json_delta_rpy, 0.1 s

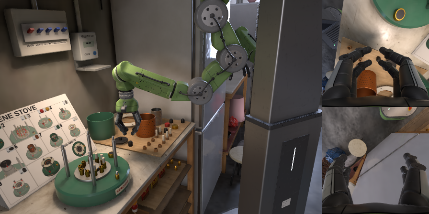R 466 -295 226, 0 0 -100, 0 100 0, 126, tips 18 -74 147, 18 74 147, -18 74 147, -18 -74 147. L 242 490 122, 0 1 -100, 46 89 0, 17, tips 18 16 147, 18 -16 147, -18 -16 146, -18 16 147. Base. Camera -660 726 542, 87 -37 -33, -41 -91 -4

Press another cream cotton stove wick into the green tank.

{"right": {"position": {"x": 0.0, "y": -0.4, "z": -0.1}}, "left": {"position": {"x": 7.0, "y": -21.3, "z": -2.8}, "rotation": {"roll": 0.3, "pitch": 0.0, "yaw": -3.4}}}
